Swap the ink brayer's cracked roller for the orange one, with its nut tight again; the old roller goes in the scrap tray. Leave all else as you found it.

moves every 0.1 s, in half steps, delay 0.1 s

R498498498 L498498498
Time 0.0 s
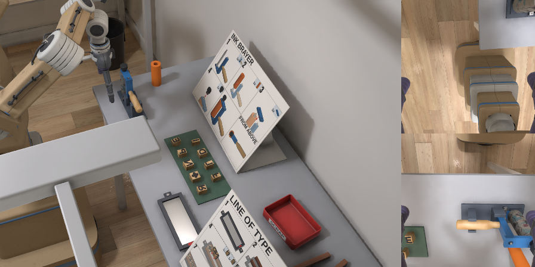C548 R432766546500600500461500592126t500426646i500574647e417694494 L407759608500600500538500408126t500575646i500426647e357690629

B501498505
B505493518
B510487534
B514481549
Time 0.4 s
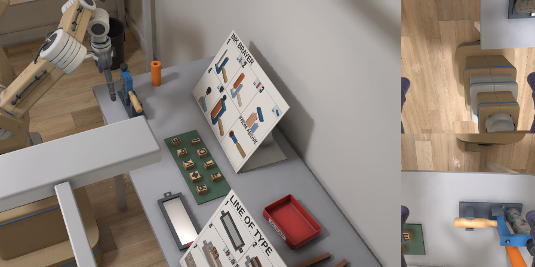C548 R434766550500600500457500590126t500426646i500574647e422694497 L407759610500600500543500410126t500575646i500426647e356690628

B518477562
B521474570
B521474570
B520475569
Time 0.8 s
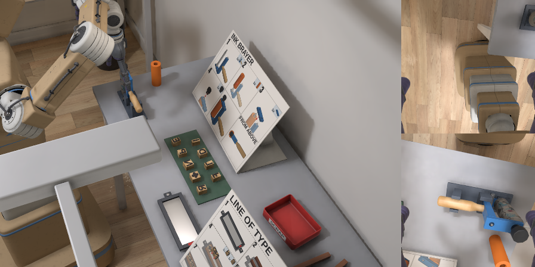C548 R443766563500600500441500581126t500426646i500574647e440694509 L404759617500600500559500419126t500575646i500426647e350690626

L496498499 B517479559
B513483545
B508489529
hold
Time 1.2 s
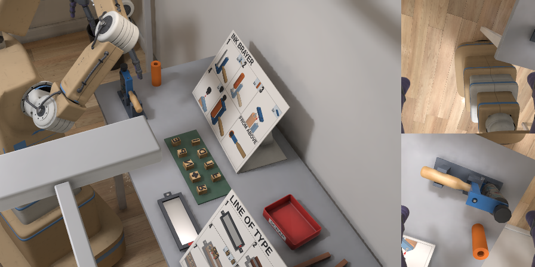C548 R447766574500600500431500572126t500426646i500574647e451694520 L402759622500600500569500428126t500575646i500426647e346690624

hold
hold
hold
hold
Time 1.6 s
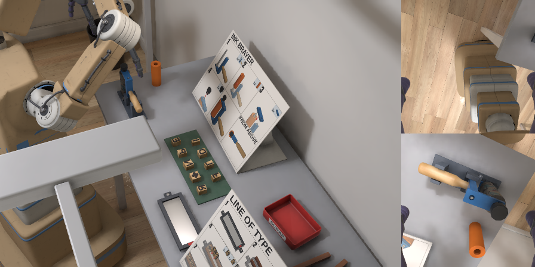C548 R446766574500600500430500572126t500426646i500574647e452694520 L401759622500600500570500428126t500575646i500426647e346690624

R498500500500504500500t500508500i500492500 Lt500492500i500508500
R495500505500508500500t500512500i500488500e491498508 Lt500488500i500512500
R492500512500514500500t500511500i500489500e486494511 Lt500489500i500511500
R491502516500520500500t500508499i500490499e480494516 Lt500491500i500511500
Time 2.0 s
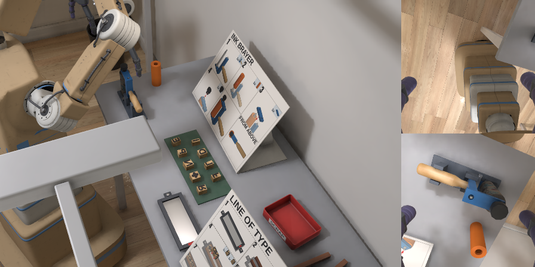C548 R446766575500600500433500574112t500435646i500564647e451694521 L401759622500600500570500428112t500565646i500436647e346690624

R490504522500528500500t500506500i500489500e477496520 Lt500494500i500511500
R487508527502534500500t500505500i500489500e476500525 Lt500495500i500511500
R485508531502536500500t500506500i500488500e477502529 Lt500495500i500511500
R487510529500536500500t500507500i500489500e477504529 Lt500493500i500511500
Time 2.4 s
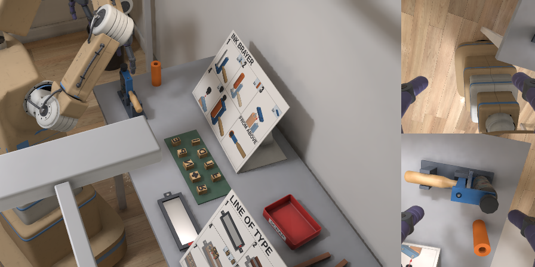C548 R444768580500600500450500587092t500443646i500551647e446693524 L401759622500600500570500428092t500557646i500448647e346690624

R488512526500534500500t500508500i500489500e481506528 Lt500492500i500511500
R490520524502530500500t500508500i500488500e486510523 Lt500492500i500511500
R491530516502522500500t500508500i500488500e497514519 Lt500492500i500512500
R492540510502514500500t500508500i500495500e507520515 Lt500492500i500505500
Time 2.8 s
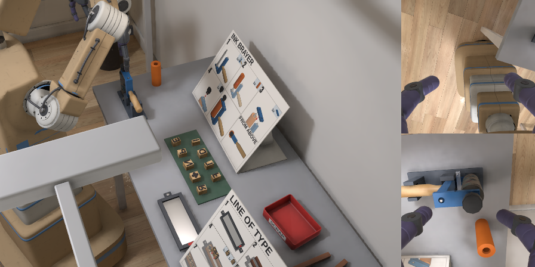C548 R442772586500600499471500596068t500453646i500538647e442694529 L401759623500600500570500428069t500547646i500461647e346690624

R494536503502506500500t500508500i500495500e512520512 Lt500492500i500505500
R498528498t500511500 Lt500491500i500504500
R498512498t500503500i500492499 Lt500497499i500508498
Rt500515497i500474493 Lt500484496i500526492
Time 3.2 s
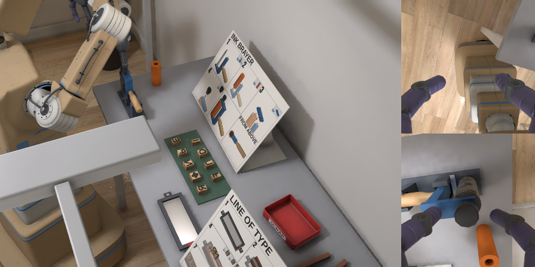C548 R441779587500600500475500597051t500464646i500532647e444697531 L401759623500600500570500428052t500537646i500468647e346690624

Rt500504499i500495499 Lt500495499i500506499
Rt500502500i500507501 Lt500484497i500516496
Ri500515503 Lt500504502i500486504
Ri500509502
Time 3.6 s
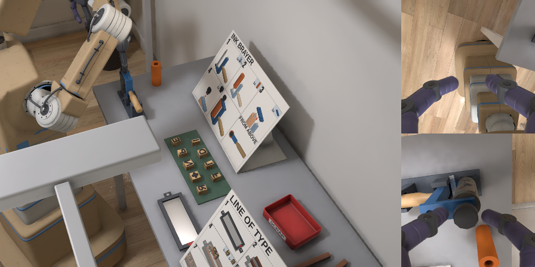C548 R441779587500600500475500597039t500469645i500525646e444697531 L401759622500600500570500428023t500524644i500484643e346690624

R499496496 L497496496
L495496497
hold
hold
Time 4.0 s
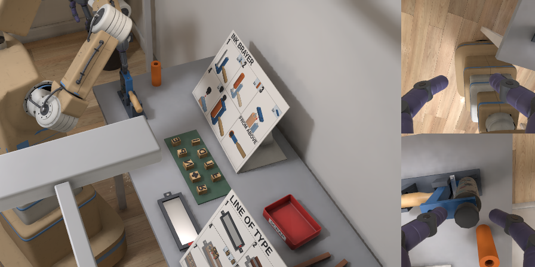C548 R441779587500600500475500597046t500469646i500531647e444697531 L401759622500600500570500428046t500532646i500469647e346690624

hold
Rt500504500i500494499
hold
Rt500504500
Rt500504500i500495500
Rt500504500i500496500
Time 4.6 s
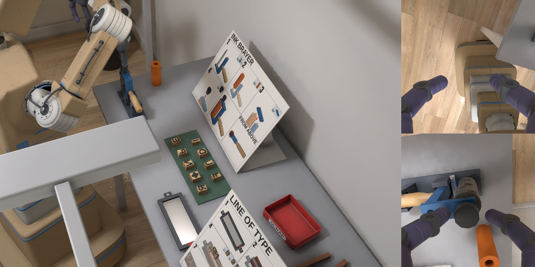C548 R441779587500600500475500597037t500473646i500526646e444697531 L401759622500600500570500428046t500532646i500469647e346690624

Rt500504500i500496500
Rt500504500i500496500
Rt500504500i500496500
Rt500499500i500496500
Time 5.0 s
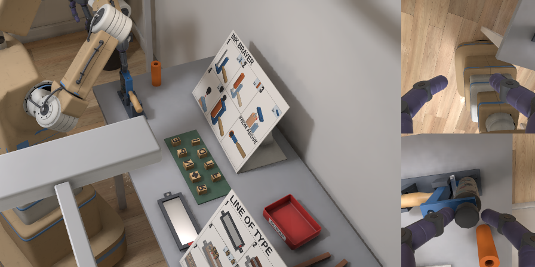C548 R441779587500600500475500597028t500477646i500522646e444697531 L401759622500600500570500428046t500532646i500469647e346690624

Rt500499500i500496500
Rt500501500i500499500
Rt500515495i500481492
Rt500527488i500464480
Rt500535481i500454468
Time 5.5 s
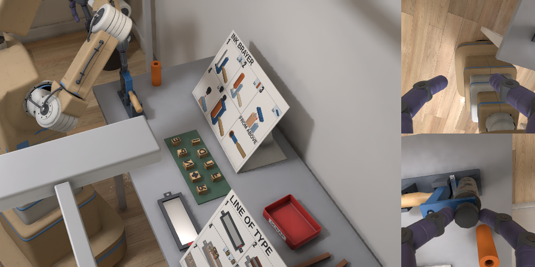C548 R441779587500600500475500597021t500479646i500518646e444697531 L401759622500600500570500428046t500532646i500469647e346690624

R498496498500486500500i500455469
R500496498500460500500
R499496496500430500500
R497496496500406500500
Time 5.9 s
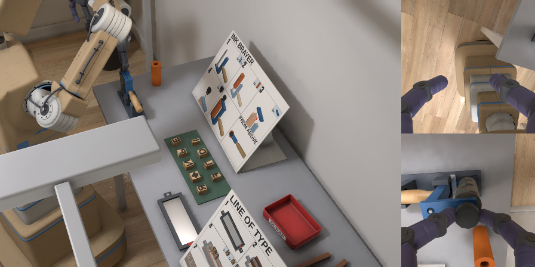C548 R441779587500600500458500591020t500481645i500517645e444696531 L401759622500600500570500428046t500532646i500469647e346690624

R497496496500392500500
R498496498500386500500e477480498
R500494498500386500500
R499494496502384500500
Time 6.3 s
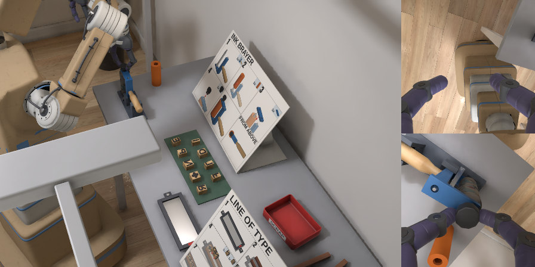C548 R441779587500600500411500546020t500481645i500517645e441694530 L401759622500600500570500428046t500532646i500469647e346690624

R497496496502388500500
R498496498500388500500e492498501
R498496498500386498500e497504505
R498496500500386500500e501504504
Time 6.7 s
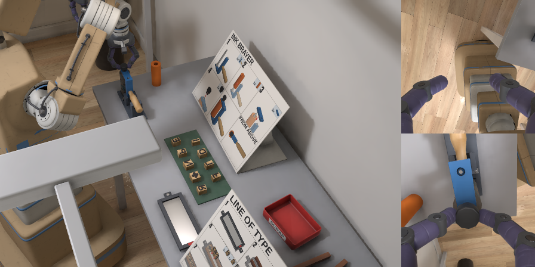C548 R441779586500600500406500467020t500481645i500517646e438691529 L401759622500600500570500428046t500532646i500469647e346690624

R500496498500386500500e501502504
R500496498500386500500e500502502
R500496498502384500500e498502502
R500496498502386500500e498502502
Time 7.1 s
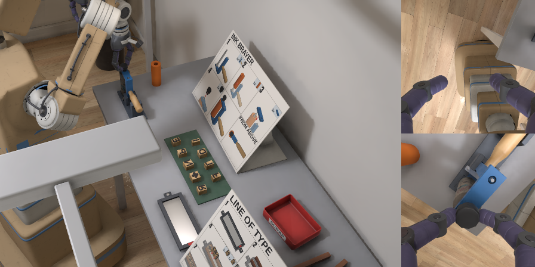C548 R441779587500600499460499408020t500481645i500517646e438691529 L401759622500600500570500428046t500532646i500469647e346690624

R500496498500384500500e501504504
R498496498500388500500e501504504
R498496498500386500500e499502504
R498496498500384500500e498502502
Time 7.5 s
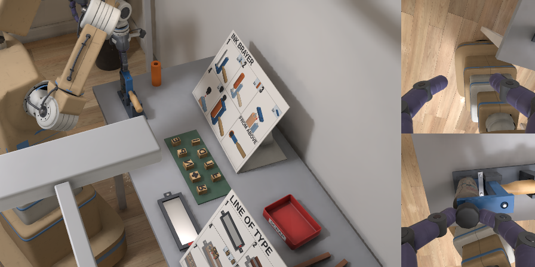C548 R441779587500600499538500408020t500481645i500517646e438691529 L401759622500600500570500428046t500532646i500469647e346690624

R498496498500384500500e501504504
R498496500500386500500e501504504
R500496500500386500500e498500502
R498496498500384500500
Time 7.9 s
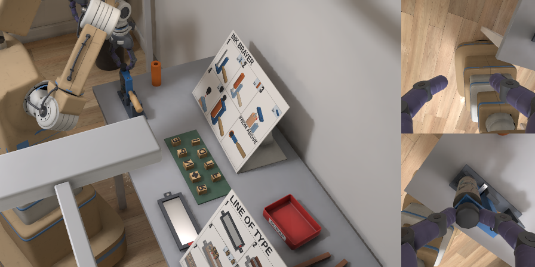C548 R441779587500600499593500464020t500481645i500517646e438691529 L401759622500600500570500428046t500532646i500469647e346690624

R498496498500396500500
R498498498500414500500
R500498498500442502500
R500498498500470502500
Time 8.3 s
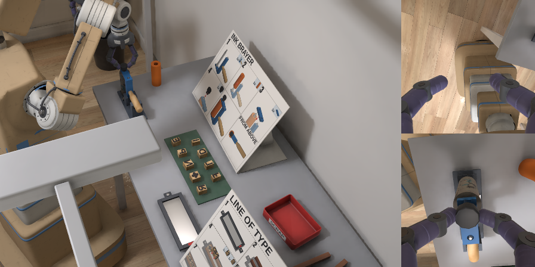C548 R441779587501600500593500536020t500481645i500517645e435689529 L401759622500600500570500428046t500532646i500469647e346690624

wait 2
Rt500526488i500464480
Rt500509497i500486495
Rt500499500i500501500
Rt500497500i500503500
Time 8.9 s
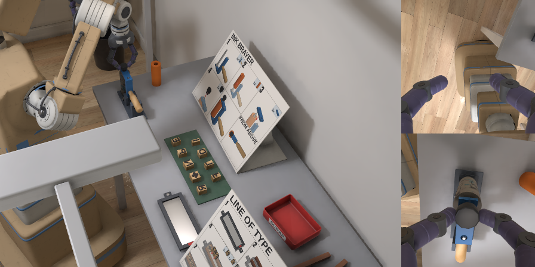C548 R441779587500600500588500548022t500479645i500518646e435689529 L401759622500600500570500428046t500532646i500469647e346690624

Rt500496500i500504500
Rt500494500i500507500
Ri500507500
Rt500498501i500504501
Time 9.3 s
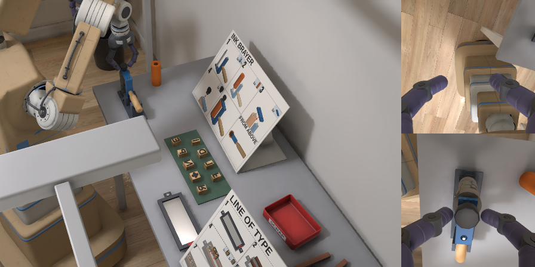C548 R441779587500600500588500548035t500473645i500525646e435689529 L401759622500600500570500428046t500532646i500469647e346690624

R497496496500504500500
R497496496500528500500
R498496498500554500500
R500498498500582498500
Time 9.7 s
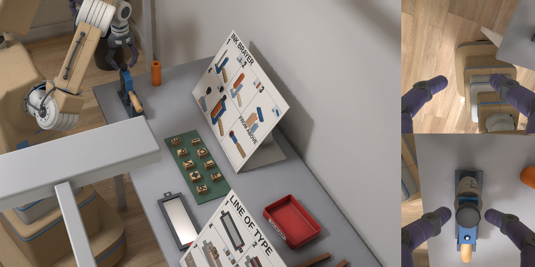C548 R441779586500600500593500536036t500473646i500526647e435689529 L401759622500600500570500428046t500532646i500469647e346690624

R500498498500602498500
R498498498500612500500
R498498498502614500500
R500498498500610500500
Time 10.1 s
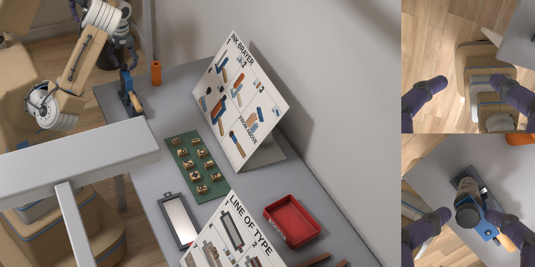C548 R441779587500600500594500465036t500473646i500526647e439691529 L401759622500600500570500428046t500532646i500469647e346690624

R499498496500610500500
R498498498500612500500
R498498498500614500500
R498498498498612500500
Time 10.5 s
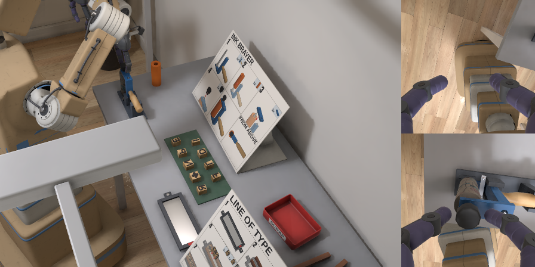C548 R441779587500600500540501409036t500473646i500526647e443695530 L401759622500600500570500428046t500532646i500469647e346690624

R499498496498610498500
R499500496500612498500e503510508
R497498496500612500500e501504504
R498498498500614500500e496502503
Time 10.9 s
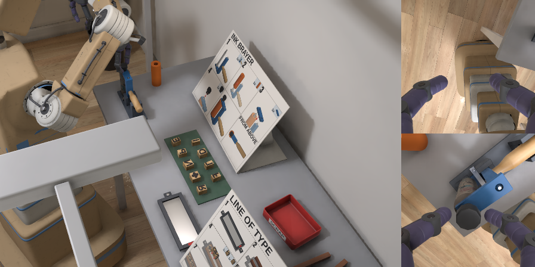C548 R441779587500600500454500411036t500473646i500526647e446698531 L401759622500600500570500428046t500532646i500469647e346690624

R498498498500614500500e497502505
R498498498500612500500e497502505
R498496498500612500500e499502504
R500498498500614500500e499502504
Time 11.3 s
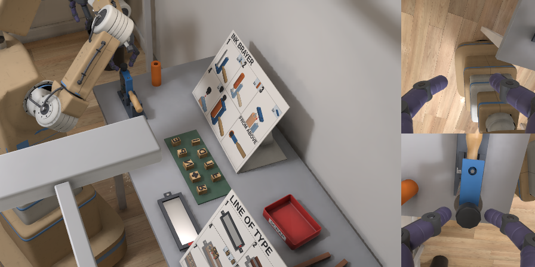C548 R441779587500600500404500472036t500473646i500526647e445698532 L401759622500600500570500428046t500532646i500469647e346690624

R500498498500612500500e501504504
R497498496500614500500e498504502
R497496496500614500500e498502502
R499496496500612500500e499502504
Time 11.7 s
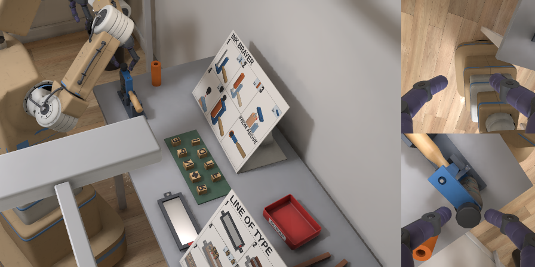C548 R441779587500600500409500540036t500473646i500526647e445698532 L401759622500600500570500428046t500532646i500469647e346690624

R500498498500612500500e499502504
R500500498500614500500e501506504
R500498498500614500500e501504504
R500498498500616500500e498500502
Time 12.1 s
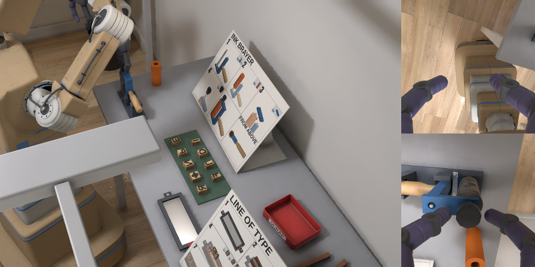C548 R441779586500600500465500594036t500473646i500526647e445698532 L401759622500600500570500428046t500532646i500469647e346690624

R498498498500610500500e501504504
R497498496500594500500e505510505
R500498498502572500500e502504502
R500496498502542500500e496498501
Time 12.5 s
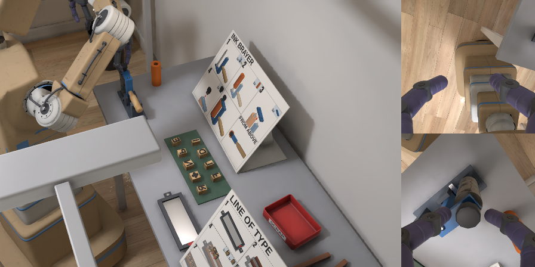C548 R441779587500600500541500591036t500473646i500526647e446699532 L401759622500600500570500428046t500532646i500469647e346690624

R499496496500516500500
R497498496
hold
hold
hold
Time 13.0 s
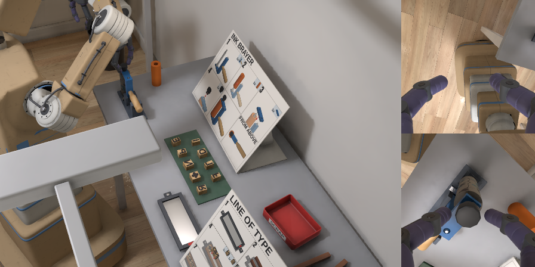C548 R441779586500600500547500588036t500473646i500526647e445698531 L401759622500600500570500428046t500532646i500469647e346690624

Rt500506500i500494500
hold
Rt500506500i500494500
Rt500506500i500494500
Rt500501500i500494500
Rt500506498i500491497
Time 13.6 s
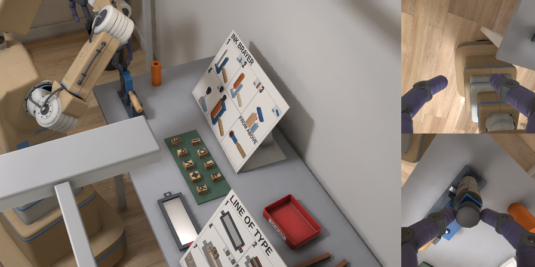C548 R441779586500600500547500588024t500480647i500520647e445698531 L401759622500600500570500428046t500532646i500469647e346690624

Rt500512495i500482493
Rt500518492i500476488
R498498498500486500500i500477489
R498496498500460500500t500518493i500476489
R498496498500432500500
R498496498500408500500
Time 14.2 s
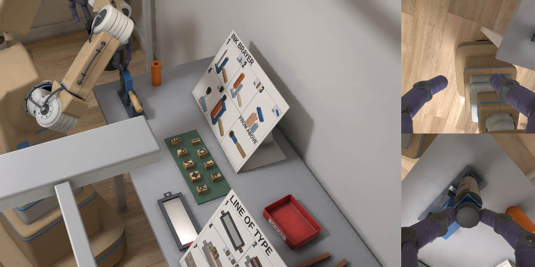C548 R441779586500600500530500595021t500481646i500519646e445697531 L401759622500600500570500428046t500532646i500469647e346690624

R497496496500394500500
R497496496502390500500e481480495
R499496496502388500500
R499496496500388500500
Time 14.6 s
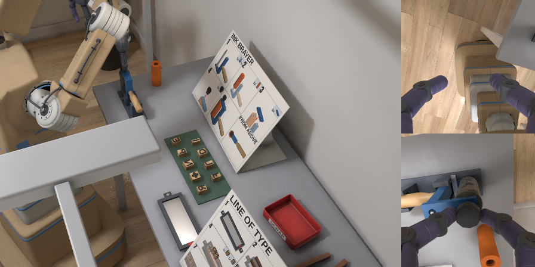C548 R441779586500600500457500590021t500481646i500519646e441693530 L401759622500600500570500428046t500532646i500469647e346690624

R498496498500388500500
R498496498500388500500
R498496498500386500500
R500498498500388500500e494500503
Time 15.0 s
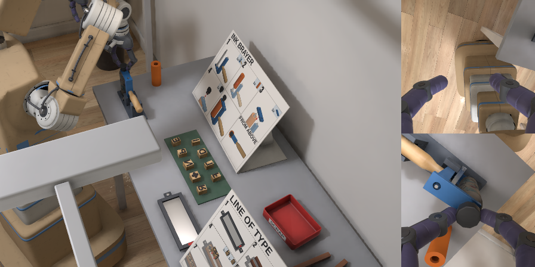C548 R441779587500600500409500541021t500481646i500519646e439691529 L401759622500600500570500428046t500532646i500469647e346690624

R500498498500388500500e505504503
R500496498500386500500e501502504
R500496498500388500500e498500502
R497496496500386500500e500502502
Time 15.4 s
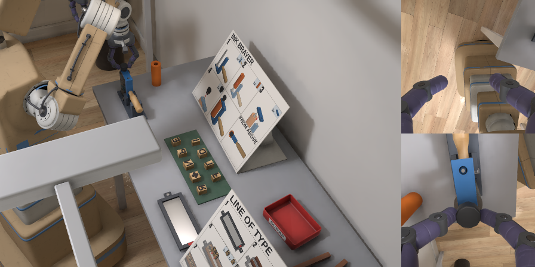C548 R441779587500600500407500464021t500481646i500519646e438691529 L401759622500600500570500428046t500532646i500469647e346690624

R497496496502386500500e500504502
R500498498502388500500e498502502
R500496498500386500500e499502504
R498496498500386500500e501504506
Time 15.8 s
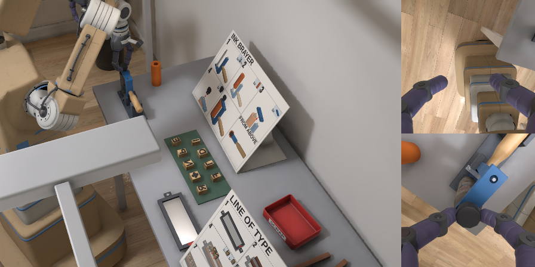C548 R441778587500600500472500404021t500481646i500519646e438691529 L401759622500600500570500428046t500532646i500469647e346690624

R498496498500390500500e501504504
R500496498500390500500e498502502
R499496496500388500500e498502502
R497496496500386500500e500502502
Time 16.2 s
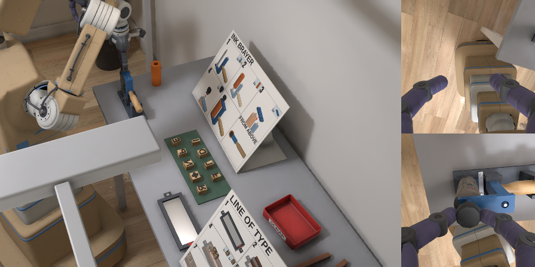C548 R441778587500600500549500413021t500481646i500519646e438691529 L401759622500600500570500428046t500532646i500469647e346690624

R498496498500388500500e501502504
R500496500500390500500e499502504
R500496498500388500500e500502502
R498494498500386500500e494498501
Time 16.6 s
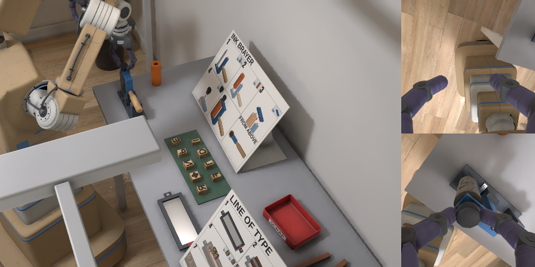C548 R441778586500600499596500473021t500481646i500519646e438691529 L401759622500600500570500428046t500532646i500469647e346690624

R498496498500394500500e488494500
R498496498500412500500
R498496498500442500500
R498496498500472500500
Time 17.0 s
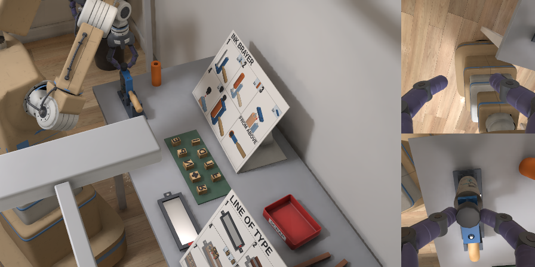C548 R441778586500600499591500540021t500481646i500519646e435689529 L401759622500600500570500428046t500532646i500469647e346690624

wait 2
Rt500513495i500481492
Rt500505499i500493498
Rt500499500i500501500
Rt500497500i500503500
Rt500495500i500504500
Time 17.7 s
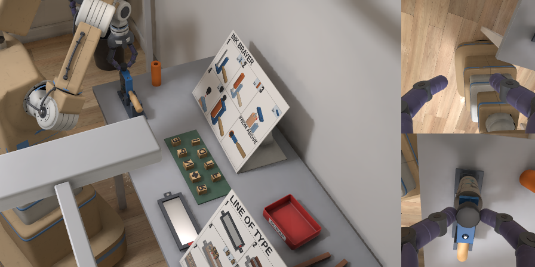C548 R441778586500600499589500546023t500480646i500520647e435689529 L401759622500600500570500428046t500532646i500469647e346690624

Rt500493500i500506500
Rt500495500
Ri500503500
R500498498500504500500
